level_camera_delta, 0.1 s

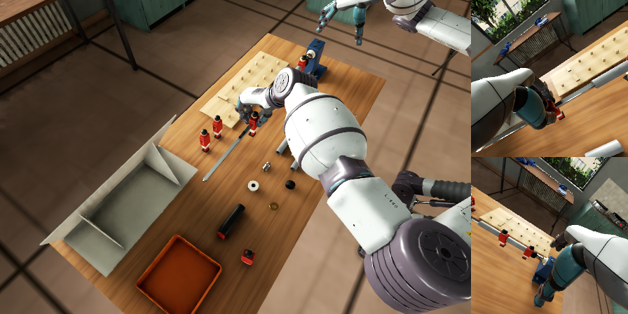R 370 556 869, 0 100 0, -82 0 57, 119, tips 21 -14 152, 30 130 154, 6 130 155. L 68 684 584, 0 100 0, 82 0 -57, 18, tips 21 -38 153, 33 -77 154, 9 -76 155. Camera 1619, 1 84 54, 100 -1 0

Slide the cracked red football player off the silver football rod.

R500500501 L467500449500500500485t502478493i499511497m499511495
